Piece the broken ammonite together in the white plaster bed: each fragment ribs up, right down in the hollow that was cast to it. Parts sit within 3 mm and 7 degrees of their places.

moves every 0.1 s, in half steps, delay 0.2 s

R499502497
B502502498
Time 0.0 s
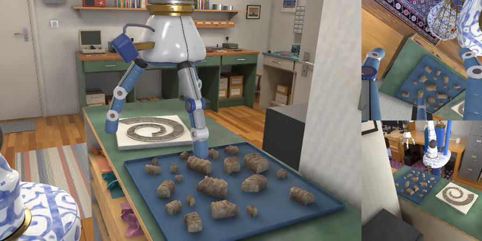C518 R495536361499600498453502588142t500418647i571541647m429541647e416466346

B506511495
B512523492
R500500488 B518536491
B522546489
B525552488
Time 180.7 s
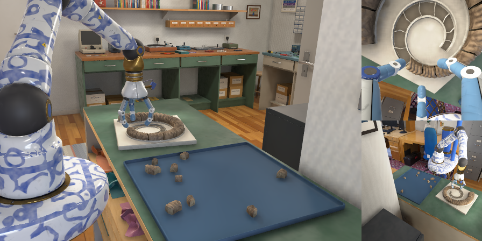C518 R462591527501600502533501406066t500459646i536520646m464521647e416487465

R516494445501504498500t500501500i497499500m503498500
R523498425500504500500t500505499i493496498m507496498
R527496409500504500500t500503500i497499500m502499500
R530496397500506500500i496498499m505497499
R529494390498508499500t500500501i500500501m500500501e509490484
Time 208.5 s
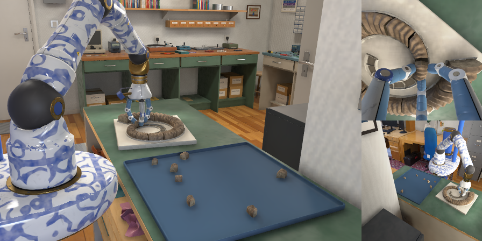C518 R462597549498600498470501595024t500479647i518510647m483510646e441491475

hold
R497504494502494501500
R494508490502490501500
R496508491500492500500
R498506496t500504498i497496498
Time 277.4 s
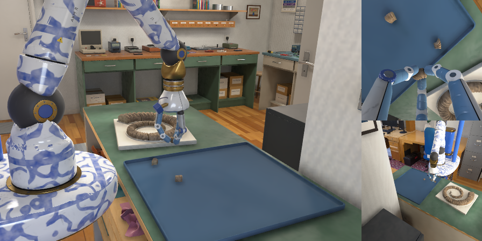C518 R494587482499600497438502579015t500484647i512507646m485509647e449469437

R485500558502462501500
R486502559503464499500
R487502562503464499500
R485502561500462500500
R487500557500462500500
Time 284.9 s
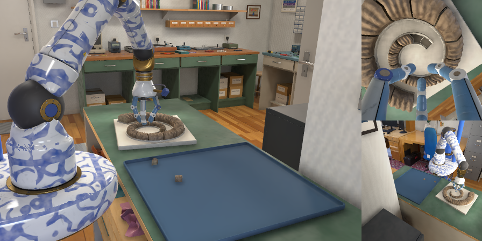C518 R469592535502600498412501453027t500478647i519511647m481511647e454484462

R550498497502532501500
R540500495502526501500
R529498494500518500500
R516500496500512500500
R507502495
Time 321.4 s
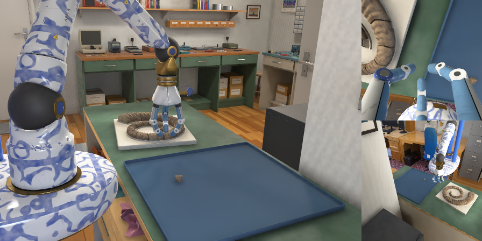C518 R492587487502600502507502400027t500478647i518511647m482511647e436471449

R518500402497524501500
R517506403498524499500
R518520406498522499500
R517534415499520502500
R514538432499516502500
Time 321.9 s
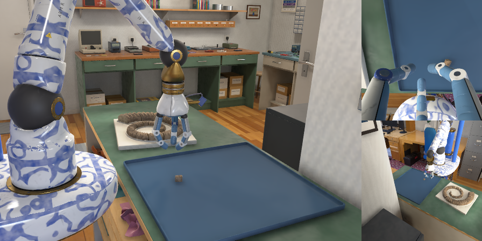C518 R497587461502600502484502401027t500478647i518511647m482511647e439468441

R511532449498512499500
R507528467498508499500
R507524481
R504516489500502500500
hold
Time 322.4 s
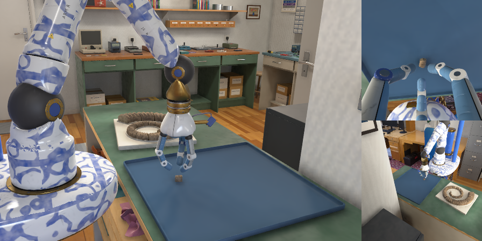C518 R500595447502600501472501404027t500478647i518511647m482511647e446471443

hold
hold
R499512502
R498524503501502498500
R497528501
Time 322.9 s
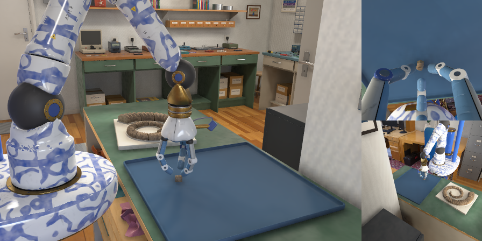C518 R500597447502600501472501404027t500478647i518511647m482511647e447471444

R498526499
R499520497
R499514495
hold
hold
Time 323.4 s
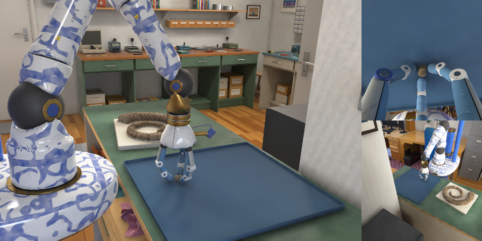C518 R500603448503600501471501404027t500478647i518511647m482511647e451473446

hold
Rt500503500i498498500m502499500
Rt500505500i496497500m504498500
Rt500505500
Rt500505500i496497500m504497500
Rt500505500i495497500m504497500
Rt500501500i499500500m504497500
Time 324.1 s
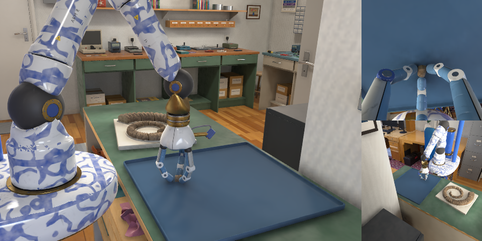C518 R500603448503600501471502404020t500483647i516509647m484509647e451473446

Rm505498500
Rt500503499i497498499m501500499
Rt500507497i493495497m505498497
Rt500509496i490494495m506497496
R500502496t500507497m506496497
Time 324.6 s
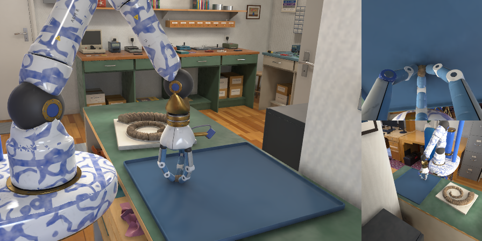C518 R500602448503600501471502404014t500484647i514509647m488507647e450473446

R500498496i492494496
R499490497t500505498i493494497m504497498
R498482499i495495497m503498498
R496468500t500505498
R494454506
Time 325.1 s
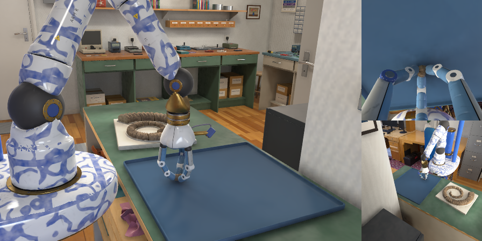C518 R500601448503600501471502404012t500486647i513509647m489506646e448472445

R491452523i494494497
R489456542499498502500i493493496m505498498
R486468564499496502500t500506497i492493496
R481480579500494500500t500507497
R479492592500494500500e478520566
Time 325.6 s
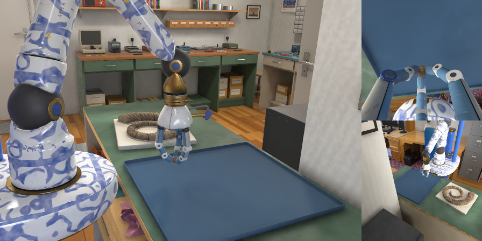C518 R498588456503600501472501404013t500485647i514508647m489506646e438468441

R476500597e480528578
R472504604502496501500m505497498
R469502605502494501500
R468502602503494499500
R466502603503494499500
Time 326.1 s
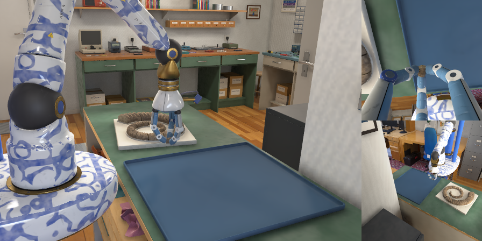C518 R492587480502600500476501403012t500486647i514508647m489506646e433471450

R466498603502494501500
R467496604502494501500
R471500594503494499500
R472502581503496499500
R479502560
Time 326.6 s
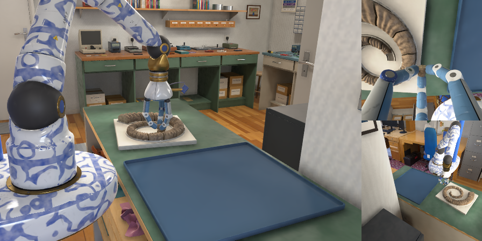C518 R483586509502600500482500402012t500486647i514508647m490506646e429477462

R488504541503498499500
R491512523t500505498i493493496m503499499
R494522510i494494496m501500499
R496530502
R499536497
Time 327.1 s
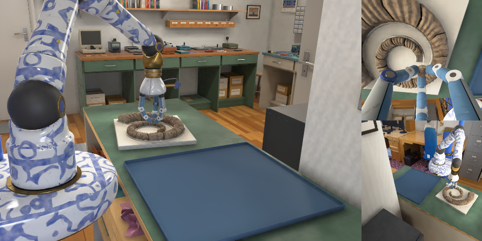C518 R478589526502600501484501401012t500485647i514508647m490506646e427484471

R500536496m502499499
R500530493
R501518494
hold
R500500496
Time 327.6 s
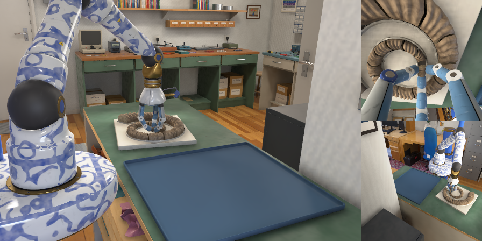C518 R477597526502600501484501401013t500485647i514508647m489506646e428487474

Ri493493496
Rm503499499
Rt501506497
hold
R498498496
Rm503498499
hold
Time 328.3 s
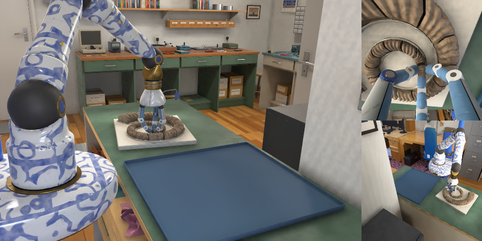C518 R478598526502600501484501401012t500486647i514508647m489506646e428487474

hold
R501504498500496500500
R503506499500492500500t501507497i492492495
R502506497
R500506496t500505498i494494497
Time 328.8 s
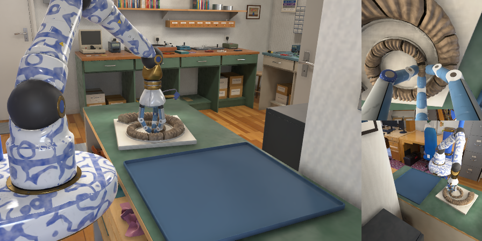C518 R478598526502600501486501401012t500486647i514508647m489506646e428487474

Rt500502499i498498499m501500499
Rt500499500i501500500m499500500
Rt500499500i502501500m499501500
Rt500498500m498501500
Rt500498499i503501500m498502500
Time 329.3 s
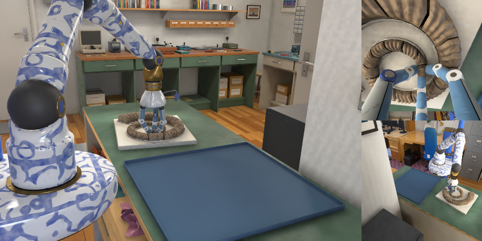C518 R478599526502600501488501401014t500484647i514509647m488506646e428487475

Rt500497499i504502500m497502500
Ri505502501
R500500496500498500500t500499500i505502501
R504500498500484500500i501500501m498501500
R509498501500470500500i499499500m498501500
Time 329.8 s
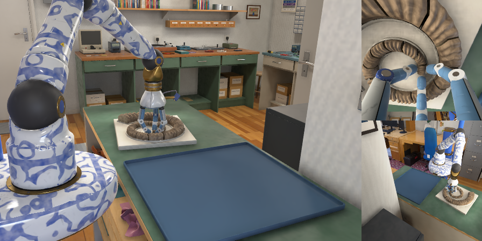C518 R478599526502600501488501401022t500481646i518510646m485508646e429488475

R511498502502466501500i498499500
R509500501502466501500
R505500499501478498500
hold
R498500496500506500500
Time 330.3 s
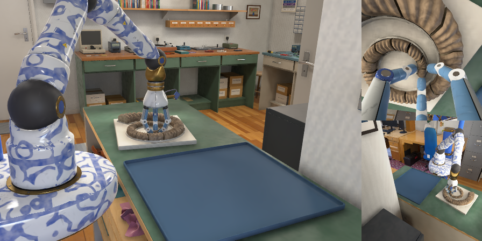C518 R480599527501600501514501401023t500481646i517510647m483509646e432488474

R497498494500514500500
R497488494500512500500
R497476494500508500500
R496470495500506500500
R498470496500504500500
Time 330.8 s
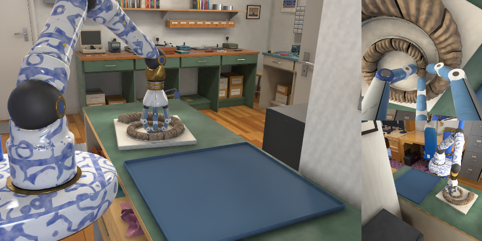C518 R480597527502600501508501400023t500481646i517510647m483509646e431486473

R500480496
hold
hold
hold
R497482494
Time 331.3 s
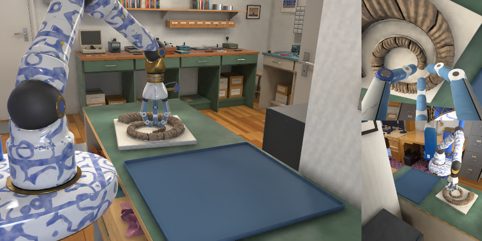C518 R480592527502600501506501400023t500481646i517510647m483509646e430485472

R493460492t500497500i502502500m498502500
R489440482t500491500i507504500m493505500
R488426470t500486500i512507500m488507500
R482418455t500483500i515509500m485509500
R478420443t500482500i516509500m484509500
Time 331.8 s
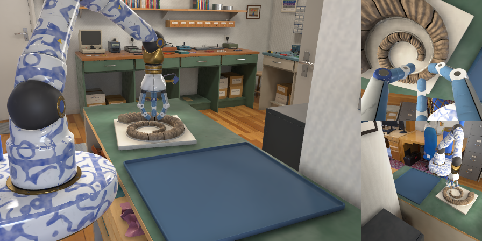C518 R478582525502600501506501400032t500475646i520512647m480512646e428481467

R470438436500500500500t500482500i517510500m483510500e480478467
R467460434t500482500i517510500m483510500
R466480439t500482500i517510500m483510500
R470494443t500482500i517509500m483510500
R477500456t500483500i516509499m484509500
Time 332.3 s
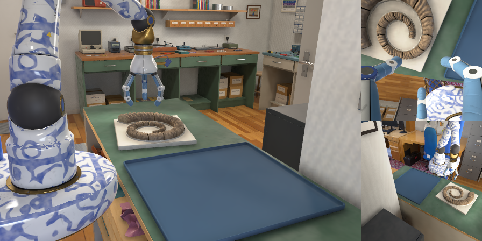C518 R471566510502600502506502400087t500448647i544526647m456526647e424469447

R483500469t500482500i516509499m484509500
R491500483t500485500i514508499m486508499
hold
Rt500496500
Rt500498499m499501500
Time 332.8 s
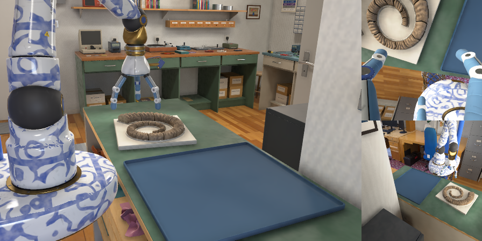C518 R467566502502600502506502400142t500420647i570540646m430540646e424465437

Rt500499500
R499498495
hold
hold
hold
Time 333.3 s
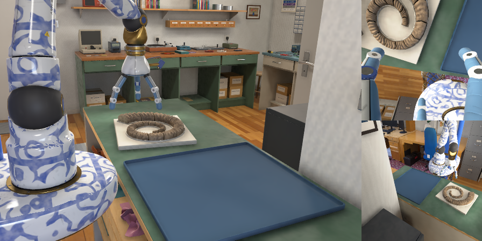C518 R467566502501600501506501400142t500418647i571541646m429541646e424465437

hold
hold
hold
hold
hold
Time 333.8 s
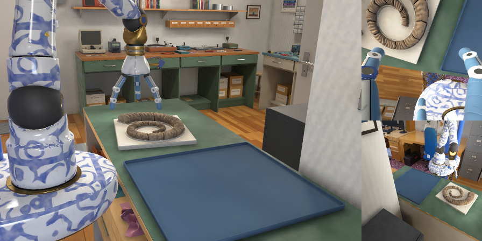C518 R467566502501600501506501400142t500418647i571541646m429541646e424465437

done
